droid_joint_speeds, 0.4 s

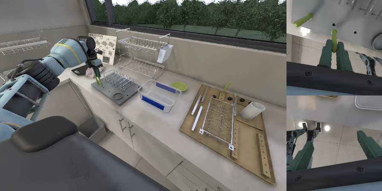R joints 125 79 -74 123 108 -111 36, 354 -381 1107, 0 0 -100, 20 -98 0, 90. L joints 108 56 -72 49 78 -99 -15, 560 589 994, 0 1 -100, -10 -99 -1, 11. Torso joints 437. Base. Head 26 43. Camera 171 37 1353, 65 33 -68, 45 -90 0

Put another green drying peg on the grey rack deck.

[0.00, 0.00, 0.00, 0.00, 0.00, 0.00, 0.00, 0.19, 0.00, -0.03, 0.00, -0.07, -0.01, 0.01, -0.03, 1.00, 0.000, 0.000, 0.000, 0.000, 0.00, 0.00]
